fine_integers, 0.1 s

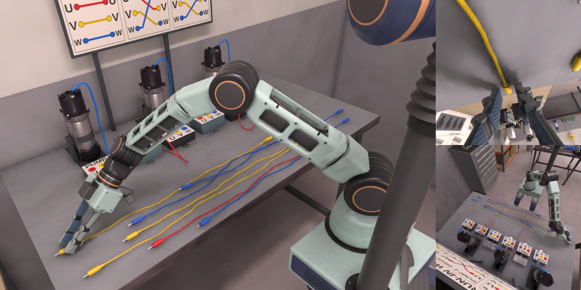R 509 547 28, -1 74 -67, -100 -2 -1, 25. Base. Camera -204 596 715, 65 -51 -56, -63 -77 -4
50860,54705,2767,-17447,17108,7628,2514,0,0,0

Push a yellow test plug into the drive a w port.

50847,54760,2144,-17393,17083,7629,2515,-3,13,0
